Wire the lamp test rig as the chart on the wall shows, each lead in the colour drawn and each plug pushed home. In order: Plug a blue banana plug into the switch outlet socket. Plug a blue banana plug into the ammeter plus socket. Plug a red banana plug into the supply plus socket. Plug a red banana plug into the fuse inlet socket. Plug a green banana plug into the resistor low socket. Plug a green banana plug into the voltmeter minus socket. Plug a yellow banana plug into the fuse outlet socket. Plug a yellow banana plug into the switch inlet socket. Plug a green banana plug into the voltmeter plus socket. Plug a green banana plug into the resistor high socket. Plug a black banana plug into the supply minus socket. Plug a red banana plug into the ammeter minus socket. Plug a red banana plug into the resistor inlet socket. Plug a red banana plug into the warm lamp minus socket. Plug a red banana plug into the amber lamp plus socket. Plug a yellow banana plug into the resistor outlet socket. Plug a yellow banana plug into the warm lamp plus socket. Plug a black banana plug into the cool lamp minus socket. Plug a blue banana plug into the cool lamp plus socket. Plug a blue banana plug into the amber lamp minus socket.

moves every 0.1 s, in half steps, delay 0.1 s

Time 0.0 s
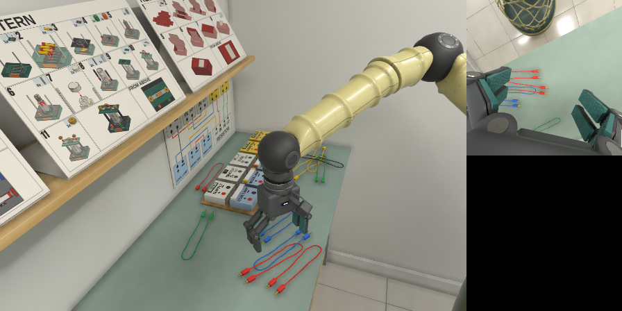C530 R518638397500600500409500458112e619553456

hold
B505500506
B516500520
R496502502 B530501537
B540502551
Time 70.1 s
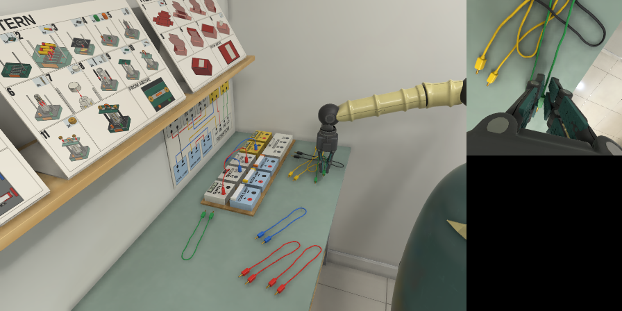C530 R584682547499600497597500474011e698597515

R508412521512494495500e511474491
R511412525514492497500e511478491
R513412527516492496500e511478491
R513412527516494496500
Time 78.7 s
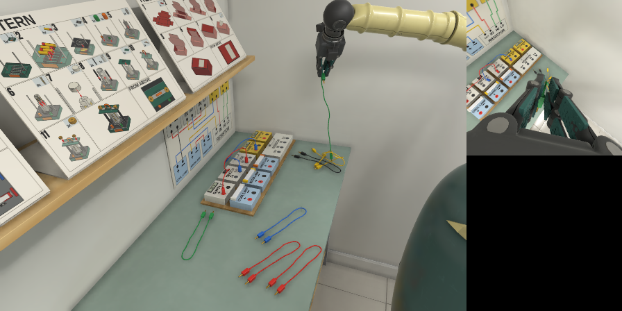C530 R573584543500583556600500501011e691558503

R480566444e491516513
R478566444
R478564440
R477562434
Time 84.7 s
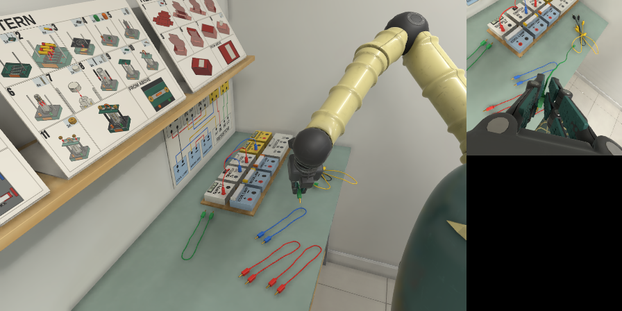C530 R539637448500584555600500501011e618547497

hold
R505488510
R511474525
R519454542502498500500
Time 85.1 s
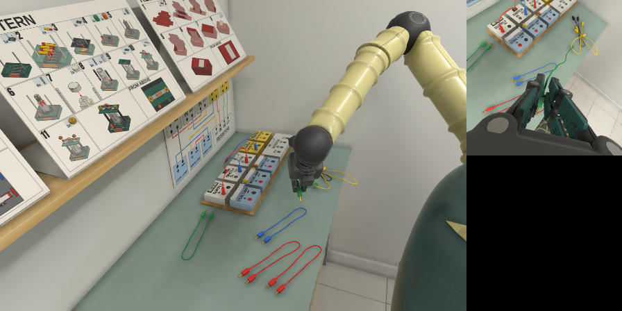C530 R540634451500584555600500501011e622546498

R522438558504498500500
R525422570506498501500e592490512
R526412578508498501500e597492508
R529406583512496499500e597488502
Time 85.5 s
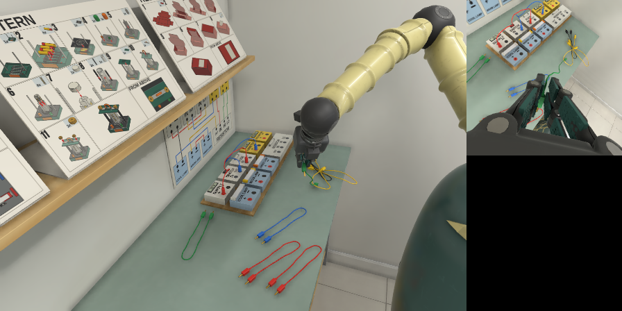C530 R544621464498582557600500503011e636544500

R531404583516494498500e592488496
R528404577516494500500e586490493
R526406576516494500500e580494492
R528408575516494502500e576498492
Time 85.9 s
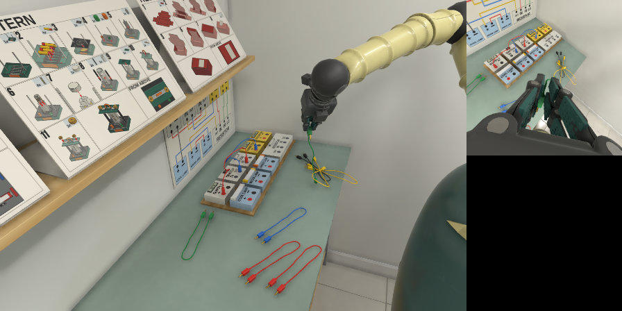C530 R552597484495575566600500508011e662542500

R530412579516494502500e574504494
R531412583516494500500e570508495
R529414587516494500500
R522422594516494502500
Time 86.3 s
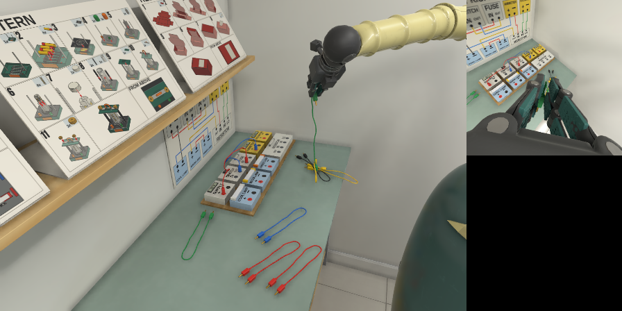C530 R558578503491568573599500512011e678544498

R514436599516494502500
R497478601516494502500
R482524596516494502500
R480572573516494502500e505548530
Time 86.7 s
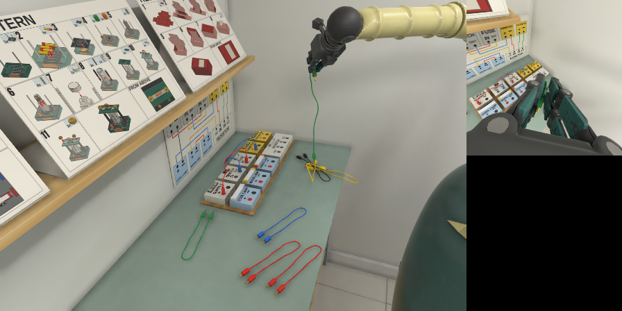C530 R560571522487561578599500516011e684548499

R486606540516492502500
R494622515517492504500
R498628502515492504500
R496630504514494503500
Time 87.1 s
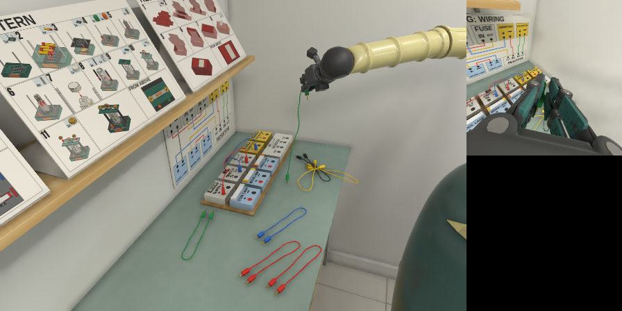C530 R558598530481549585598500522011e686561507

R498628516512494503500
R500620536512492503500e503566528
R502608556513492505500
R500596576513494505500
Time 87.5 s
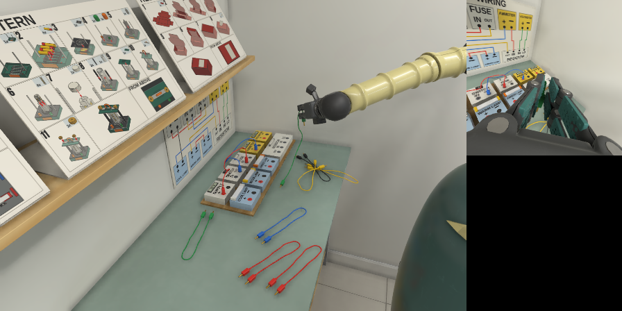C530 R557621536477541588597500526011e685570511

R497582589515494504500
R496566597515492504500
R501554604513492505500
R502544610513492505500
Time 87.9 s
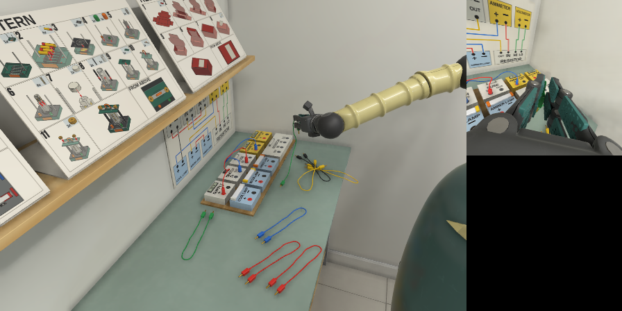C530 R557638557472532591595500530011e687583515

R500538613515492504500
R498534617515494504500
R498532617515494504500
R498534617513492507500
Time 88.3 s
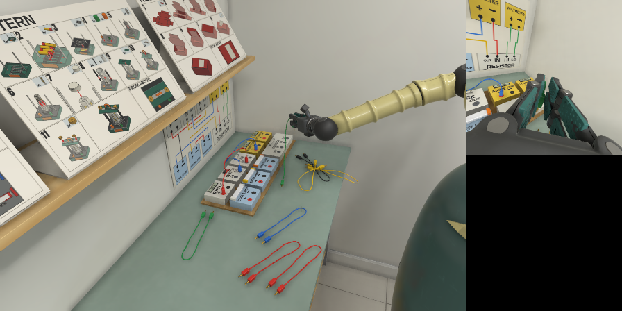C530 R557648585466520592594500535011e687593518

R498540613513492507500
R497550609513494505500
R497556603513494505500
R497560585511494505500
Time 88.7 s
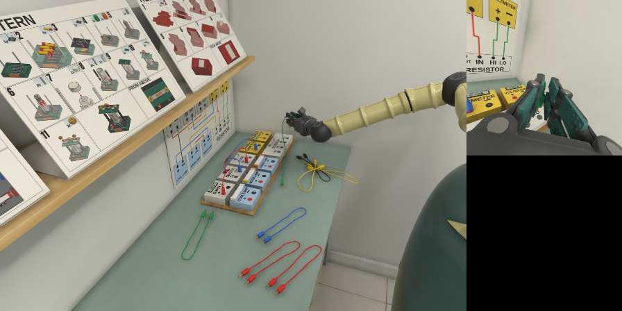C530 R556658607461511592592500539011e683599520

R503562562508496503500
R504560536506498503500
R502554516
R501540506
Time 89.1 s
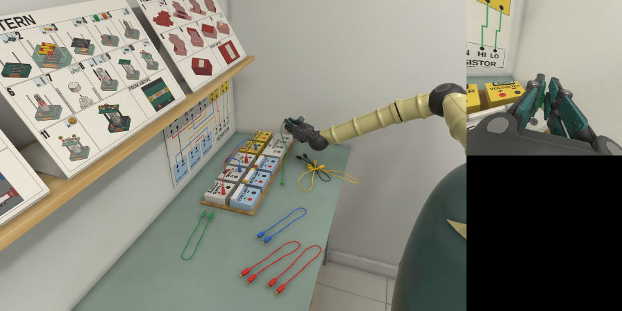C530 R557672619459505591591500541011e677609522

R498528500
R498512498
R498502498
hold
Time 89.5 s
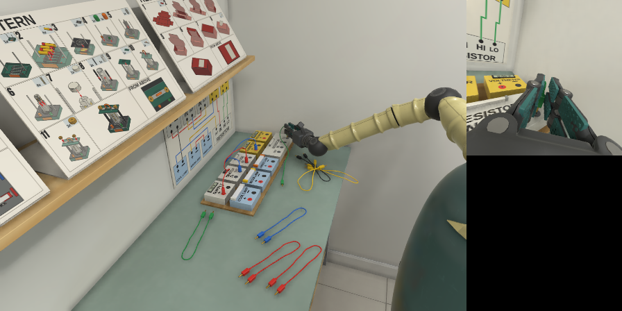C530 R557677619459505591591500541011e675613523

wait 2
R500500500
R500502498
R500502498
R500504498
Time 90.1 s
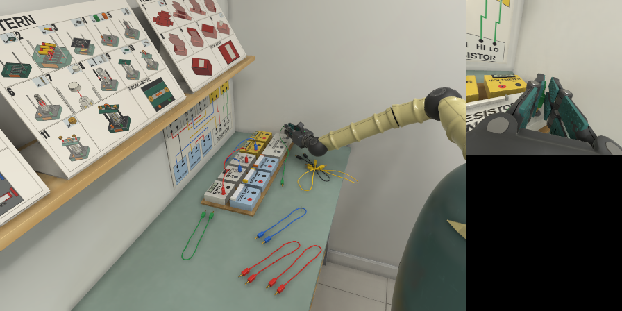C530 R557678619459505591591500541011e675614523

R500504498
R500502498
R502502500
R502504500
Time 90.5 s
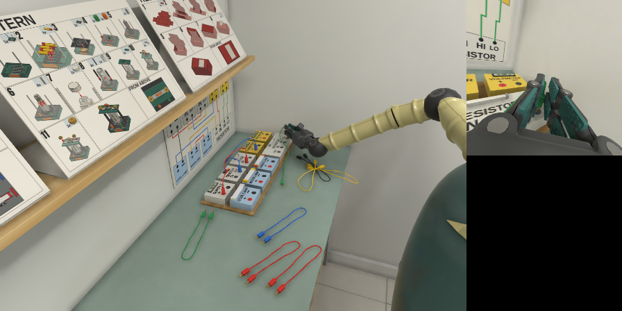C530 R557678619459505591591500541011e675614523

R500506498
R500510498
R500512498
R500512498
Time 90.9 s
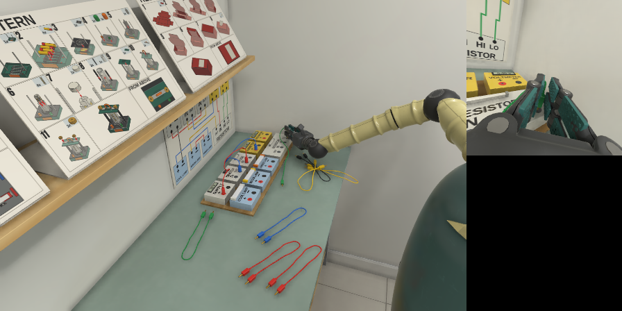C530 R557680619459505591591501541011e674615523

R500510498
R500512498
R500514500
R500516500
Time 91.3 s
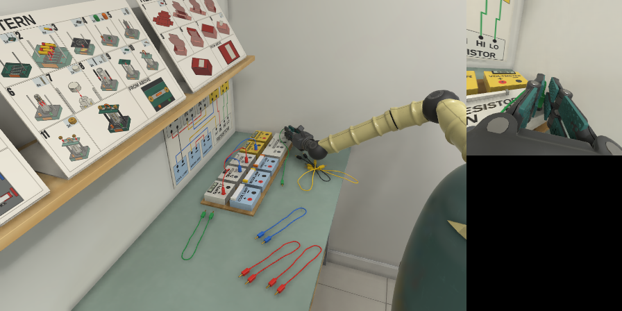C530 R557681619459504591591500541011e673616523

R500514500
R500514500
R500516500
R500502500
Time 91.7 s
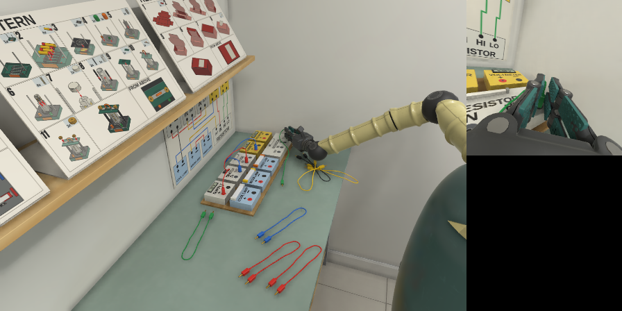C530 R557682619459504591591500541011e673616524

hold
hold
hold
R498502500500500500500
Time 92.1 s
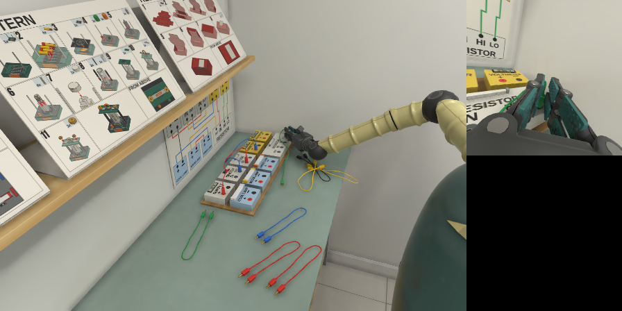C530 R557682619459505591591500541011e673616523

hold
R500500500
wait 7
R500500498500500500514
R500500498500500500511
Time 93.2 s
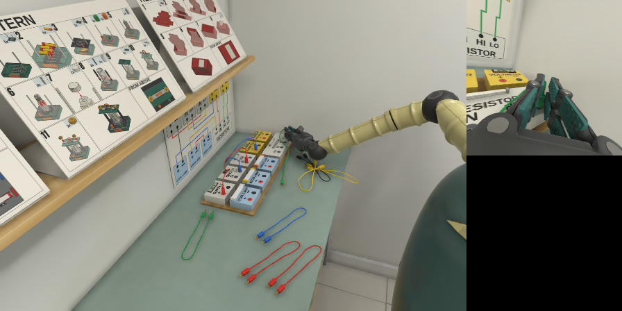C530 R557682619459505591591500541015e674616523

hold
R498496500
hold
R502498496
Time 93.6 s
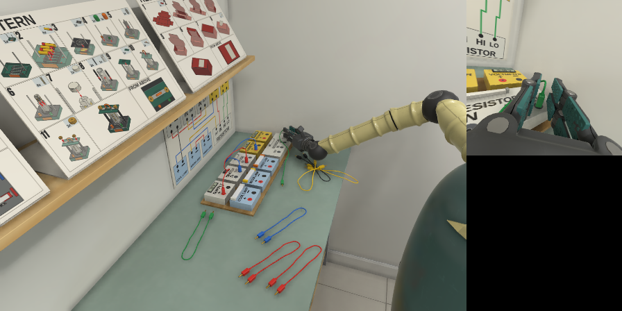C530 R557682619459505591591500541022e674616523

R505500489
R510494479
R513486466
R517478454498500498500
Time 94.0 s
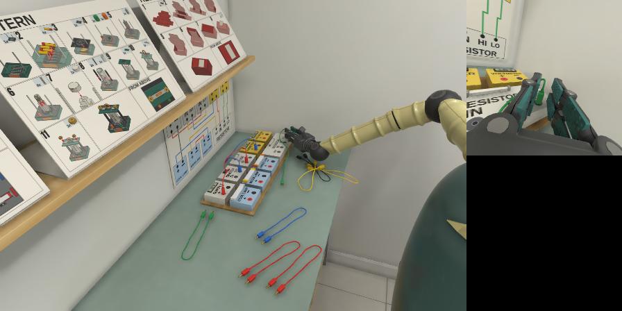C530 R558681616459505591591500541022e676616523

R523472447
R524464445492504497500
R524458445483508494500
R510458443473514489500
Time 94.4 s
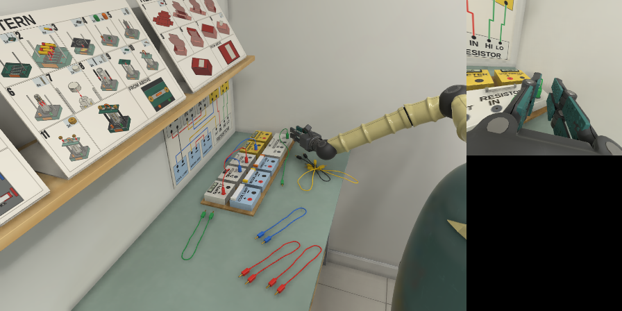C530 R564673603462512592592501538022e688608520

R493464438464518486504
R477476434456520485500
R471490431452522485500
R467498431450524487500
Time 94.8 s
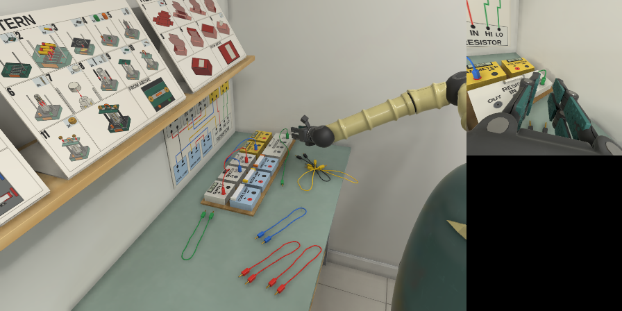C530 R561668589478543587597500525026e683596519

R465502431451524489500
R463504432451522491500
R463506434449524493500
R465508435447524498500
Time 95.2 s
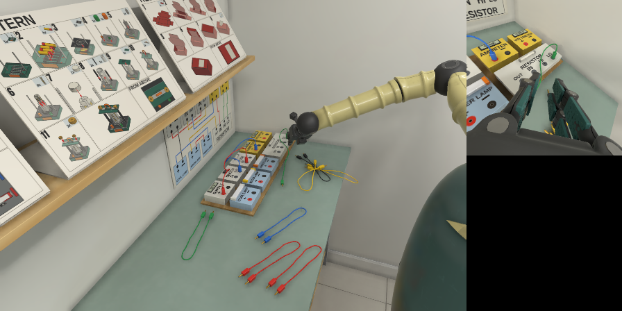C530 R554669574495573568600500507026e670588520

R465510437448522499500
R469512439450522499500
R469514439450522501500
R469522439450524505500
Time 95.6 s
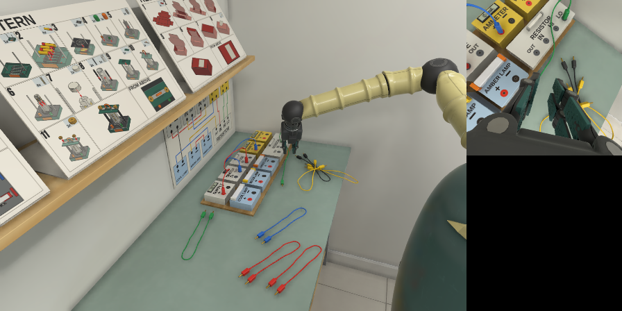C530 R548672561503593537600500491026e660588521

R470530441450524507504
R475538450451522509500
R479548458455520511500
R485554471465516510500e497556510
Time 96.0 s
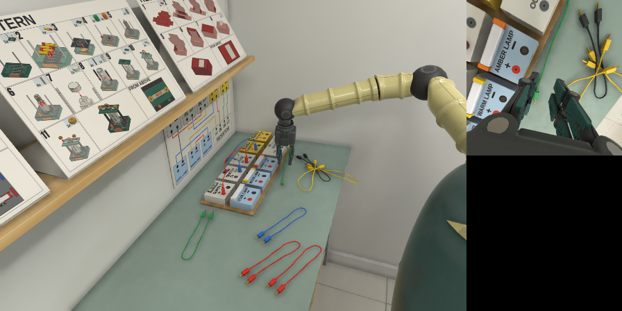C530 R542680550501600502597500474030e656596523

R490556483475512509497
R495546492485508506500
R500532498492504503500
R500514500
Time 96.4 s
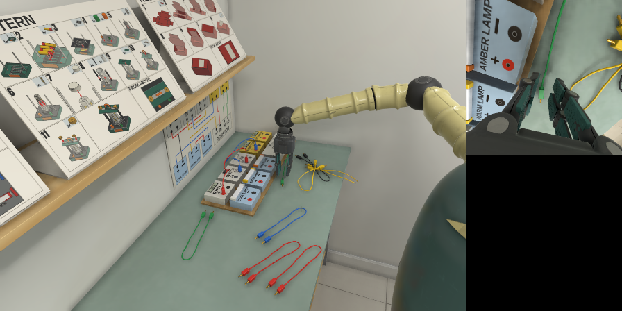C530 R541690548497599489595500469027e656603524

hold
hold
R498500498500500500495
R498502498500498500500
R498506496500496500500
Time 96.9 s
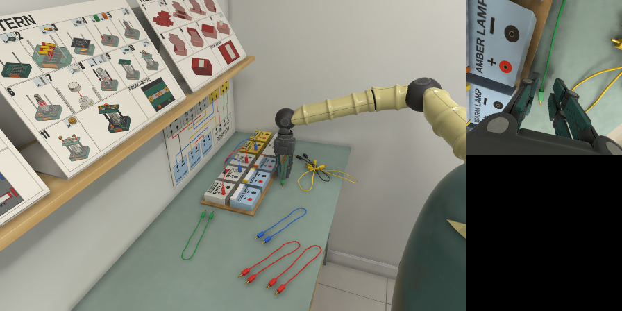C530 R541691548496599488595500469023e656604524

R498508496500496500500
R498510496500496500500
R500510498
R500508500
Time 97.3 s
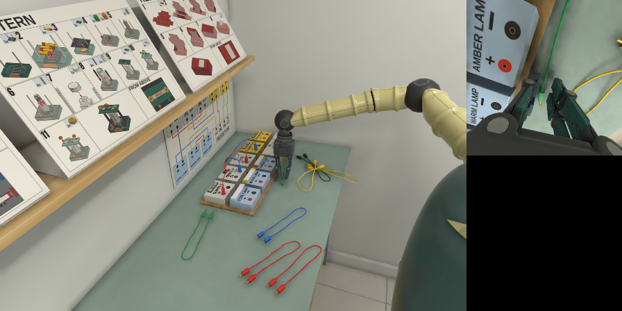C530 R541693547497599488596500471022e655605524

R500508498
R498508498
R498510498
R500510498
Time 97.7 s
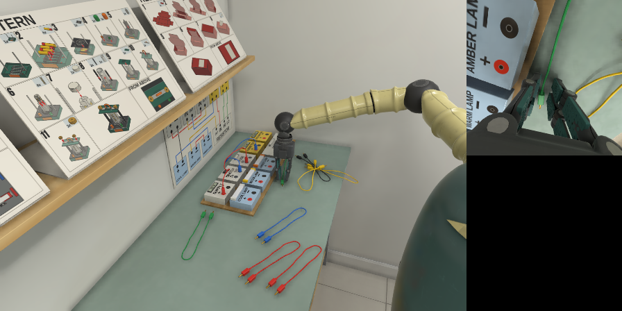C530 R541695547497599488596500471022e655606524

R500510498
R500510498
R500500498
hold
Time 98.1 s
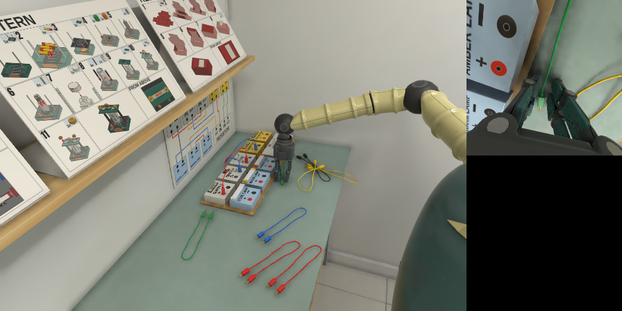C530 R541696547497599488596500471022e655606524

hold
hold
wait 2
R498500500500500500490
R500498500500500500490
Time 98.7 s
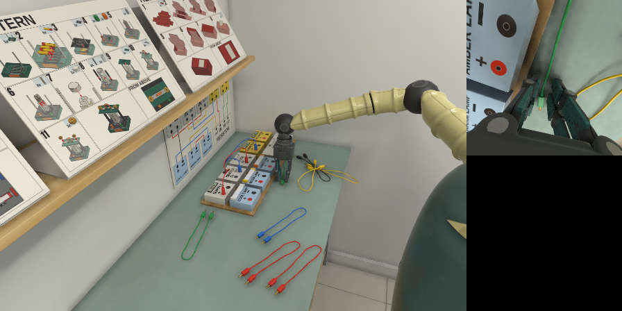C530 R541696547497599488596500471022e655606524

R500498498500500500478
hold
hold
hold
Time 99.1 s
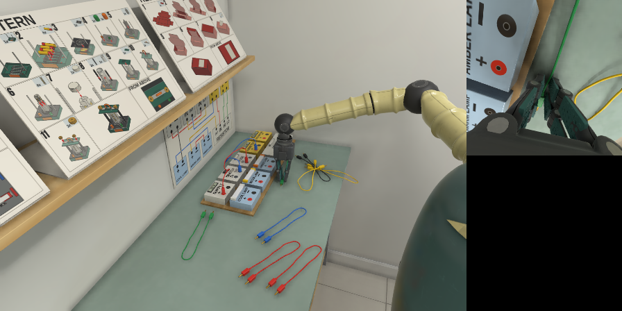C530 R541696547497599488596500471011e655606524

R500500500
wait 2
R500482500
R502460500
R501434506506498497500
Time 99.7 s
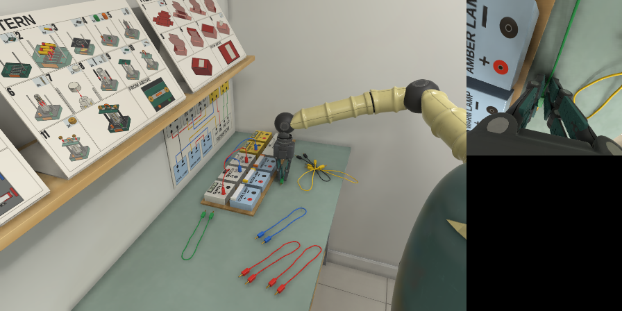C530 R541694547497599488596500471011e655606524

R498416518512496497500
R493406549521494494500
R492404577531490491500
R488416594541486490500e469448489
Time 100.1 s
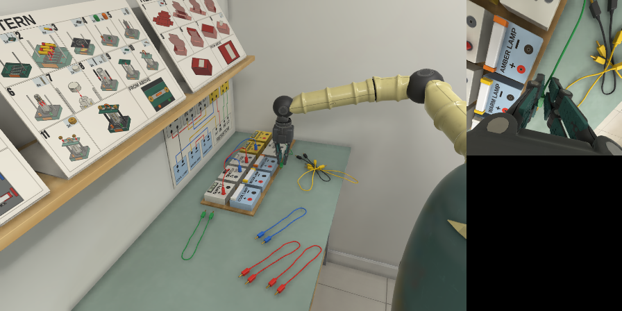C530 R540673557501600504597500477011e653593522

R485434602551484489500e465458490
R481450607555484490500
R481460609557484492500
R483470604558482494500
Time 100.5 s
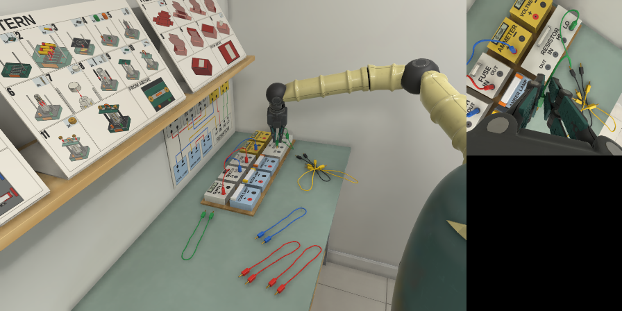C530 R536661581505591541599500488011e646585520

R485478602558482496500
R488484600558482498500
R490492598558482500500
R490500598559482502500
